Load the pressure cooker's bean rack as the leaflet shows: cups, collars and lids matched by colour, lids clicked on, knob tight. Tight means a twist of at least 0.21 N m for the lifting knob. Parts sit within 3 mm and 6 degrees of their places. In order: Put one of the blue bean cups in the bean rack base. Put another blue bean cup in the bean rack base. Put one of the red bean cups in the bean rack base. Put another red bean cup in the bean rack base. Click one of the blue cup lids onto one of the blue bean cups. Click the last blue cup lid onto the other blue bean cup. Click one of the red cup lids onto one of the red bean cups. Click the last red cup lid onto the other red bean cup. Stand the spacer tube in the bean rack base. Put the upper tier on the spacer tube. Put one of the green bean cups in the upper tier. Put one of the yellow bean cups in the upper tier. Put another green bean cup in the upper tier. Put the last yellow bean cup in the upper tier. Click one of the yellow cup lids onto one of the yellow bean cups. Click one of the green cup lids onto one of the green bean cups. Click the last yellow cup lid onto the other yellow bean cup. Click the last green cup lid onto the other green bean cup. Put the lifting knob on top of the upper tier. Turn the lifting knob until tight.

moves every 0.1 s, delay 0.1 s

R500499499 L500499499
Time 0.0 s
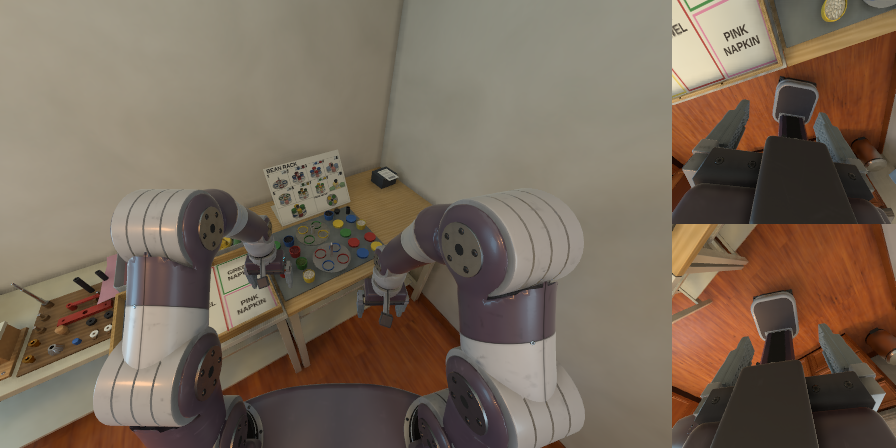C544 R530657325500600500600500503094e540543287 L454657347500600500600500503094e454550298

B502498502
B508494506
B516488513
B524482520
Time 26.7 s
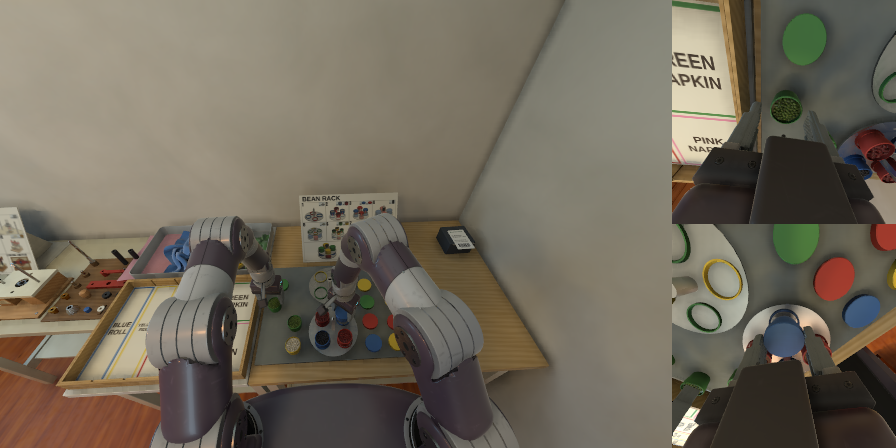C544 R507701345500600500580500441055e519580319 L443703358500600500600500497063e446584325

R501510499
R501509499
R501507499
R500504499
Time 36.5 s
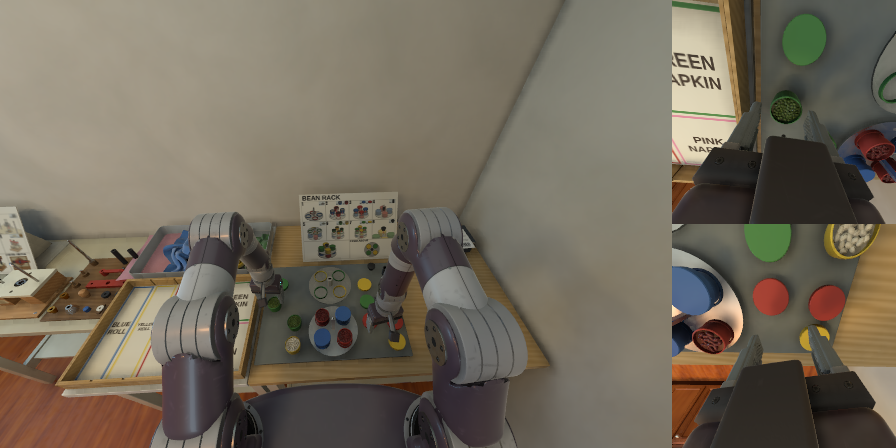C544 R541700335499600500595501531067e543575319 L443702358500600500600500497063e446583326

R533509516501483499500
R519505509501490499500
hold
R501500499
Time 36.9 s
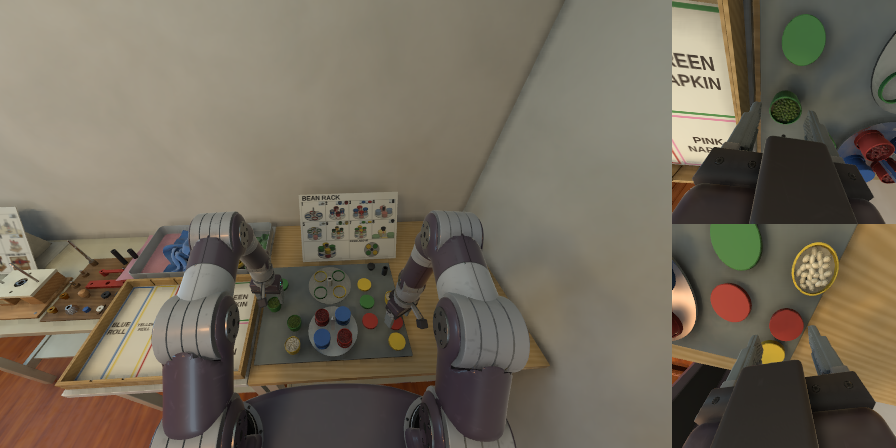C544 R554704342499600500584501555067e553579322 L443702358500600500600500497063e446583326

hold
hold
hold
R500510500
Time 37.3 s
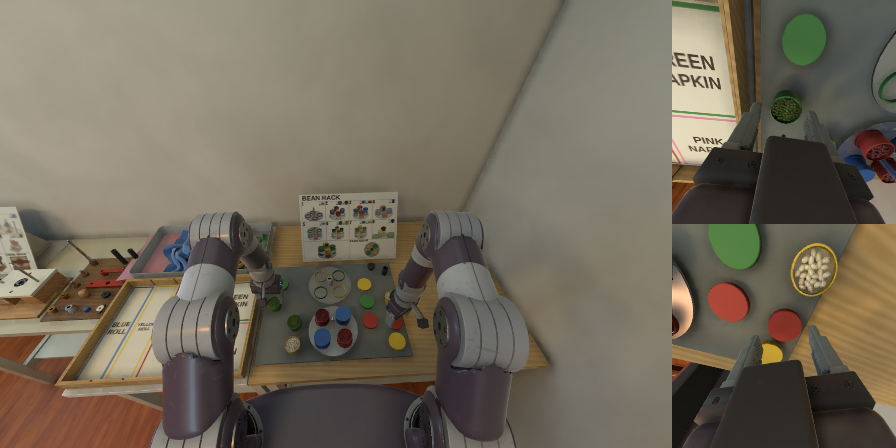C544 R554704342500600500583500555067e553579323 L443702358500600500600500497063e446583326

R499520501
R500521501
R501515501
R501509500
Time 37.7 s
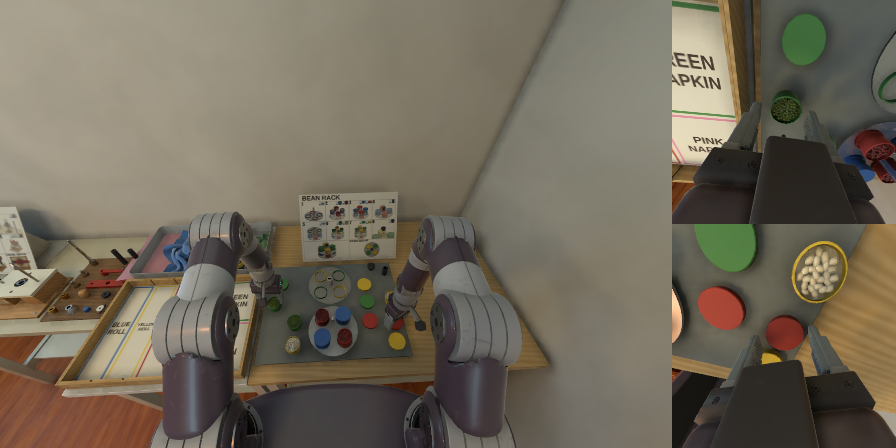C544 R554710343500600500583500555067e553585326 L443702358500600500600500497063e446583326

R501504499
hold
hold
hold
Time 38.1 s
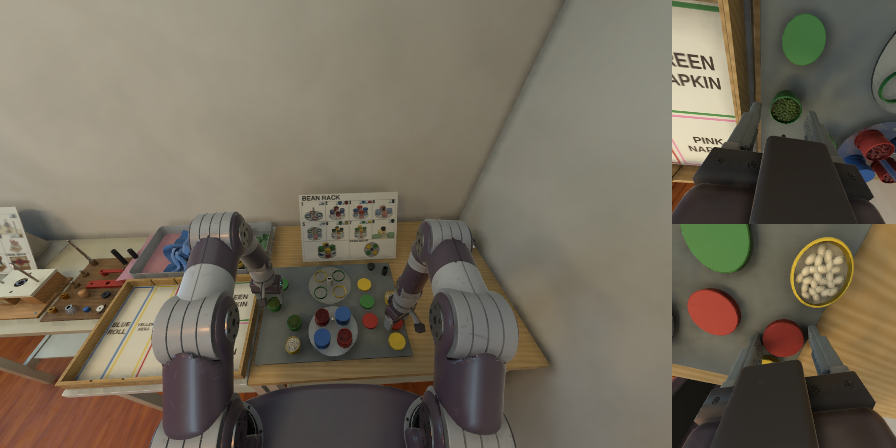C544 R555713343500600500583500555067e553588326 L443702358500600500600500497063e446583326

R500499500500500500478
hold
hold
hold
R499494499
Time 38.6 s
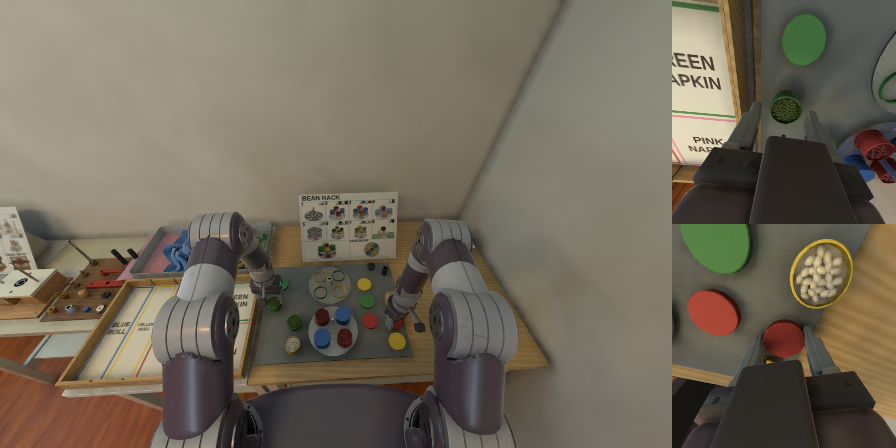C544 R555713343500600500583500555055e553588326 L443702358500600500600500497063e446583326

R496484498
R486478495500498500500
R470477489500495500500
R458480485500493500500
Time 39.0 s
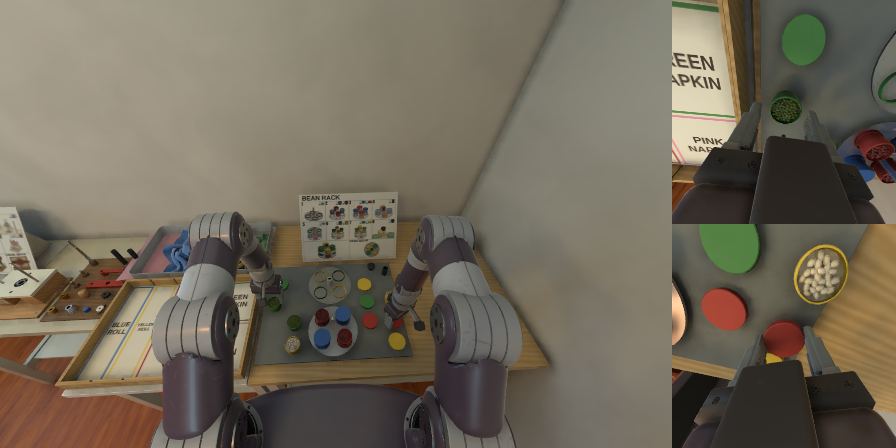C544 R552708342500600500583500556055e551583324 L443702358500600500600500497063e446583326

R454483483499492500500
R453487483499492500500
R453490482499492501500
R452493481500492501500
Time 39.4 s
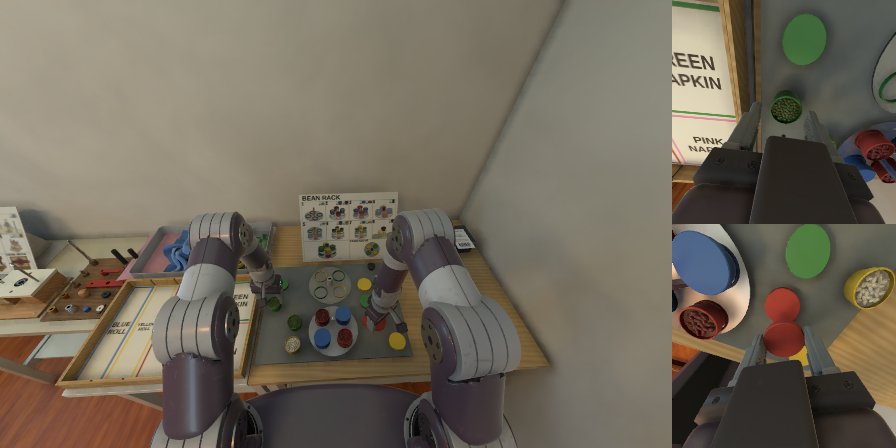C544 R536701337501600500577499563055e537576319 L443702358500600500600500497063e446583326

R453495482500492501500
R458499484499493501500
R466502488499495501500
R478502492500496501500
